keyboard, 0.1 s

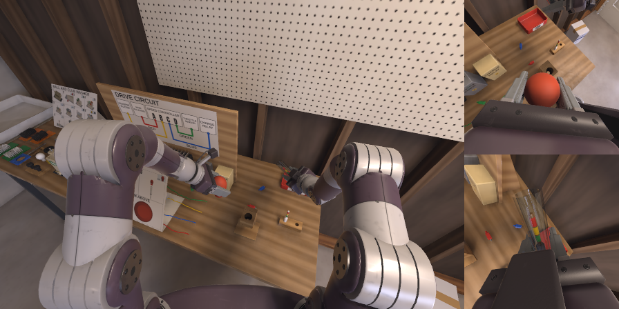R 239 641 542, -18 56 81, 66 -54 52, 32. L -34 575 428, 61 76 22, 33 0 -94, 55. Base. Camera 882, 0 70 72, 100 0 0

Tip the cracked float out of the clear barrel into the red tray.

R> d17 f11 w9 k1 e1 l4 x32 L> x10
